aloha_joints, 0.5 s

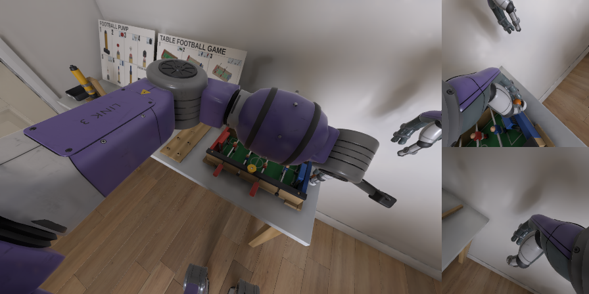R joints 135 78 -106 107 63 -61 53, 541 -393 930, 0 0 -100, 96 -27 0, 34, tips 15 22 124, 23 72 126, 6 72 126, -10 40 66. L joints 115 -3 -100 97 47 -71 78, 439 -205 849, 0 0 -100, -85 53 0, 12, tips 14 -32 124, 24 -57 126, 6 -60 125, -10 -43 56. Torso joints 366. Base. Head 14 52. Camera 178 19 1239, 60 15 -78, 25 -97 0
[2.013, -0.055, -1.746, 1.693, 0.814, -1.231, 1.367, 0.13, 0.014, -0.032, 0.124, 0.024, -0.057, 0.126, 0.006, -0.060, 0.125, -0.010, -0.043, 0.056, 2.351, 1.357, -1.856, 1.864, 1.108, -1.071, 0.917, 0.36, 0.015, 0.022, 0.124, 0.023, 0.072, 0.126, 0.006, 0.072, 0.126, -0.010, 0.040, 0.066, 0.366, 0.000, 0.000, 0.000, 0.248, 0.901]

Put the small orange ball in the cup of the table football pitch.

[1.971, -0.054, -1.725, 1.689, 0.779, -1.254, 1.353, 0.00, 0.015, -0.042, 0.122, 0.023, -0.052, 0.124, 0.006, -0.056, 0.123, -0.010, -0.042, 0.056, 2.353, 1.357, -1.855, 1.864, 1.109, -1.073, 0.915, 0.36, 0.015, 0.023, 0.124, 0.023, 0.071, 0.125, 0.006, 0.072, 0.125, -0.010, 0.040, 0.066, 0.365, 0.000, 0.000, 0.000, 0.248, 0.900]
